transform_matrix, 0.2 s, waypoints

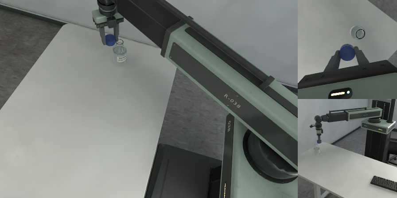R 657 -369 205, 0 0 -100, -73 -68 0, 45. Camera 391 243 854, 3 -50 -86, -96 -26 11
matrix: 0.678 -0.735 -0.003 0.657 -0.735 -0.678 -0.002 -0.369 0.000 0.003 -1.000 0.205; gripper: 0.045

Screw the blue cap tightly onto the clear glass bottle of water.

matrix: 0.665 -0.746 -0.003 0.654 -0.746 -0.665 -0.002 -0.380 0.000 0.004 -1.000 0.206; gripper: 0.044
